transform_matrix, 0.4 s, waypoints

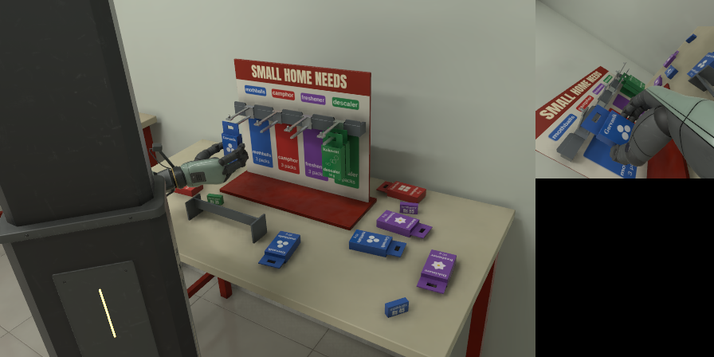R 455 -288 930, 70 -71 10, -71 -71 -2, 52, tips 20 19 149, 31 90 150, 8 90 150, -13 52 68. Base. Camera -857 -204 1522, 87 -12 -47, -18 -98 -9
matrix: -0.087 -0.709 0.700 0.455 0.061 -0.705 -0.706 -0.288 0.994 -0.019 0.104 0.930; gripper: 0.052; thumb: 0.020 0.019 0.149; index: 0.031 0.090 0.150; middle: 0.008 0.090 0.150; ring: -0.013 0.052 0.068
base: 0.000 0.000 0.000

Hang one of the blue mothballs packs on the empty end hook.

matrix: -0.077 -0.715 0.695 0.461 0.062 -0.699 -0.713 -0.296 0.995 -0.012 0.098 0.929; gripper: 0.038; thumb: 0.020 0.035 0.147; index: 0.030 0.081 0.149; middle: 0.008 0.082 0.149; ring: -0.013 0.051 0.068
base: 0.000 0.000 -0.001
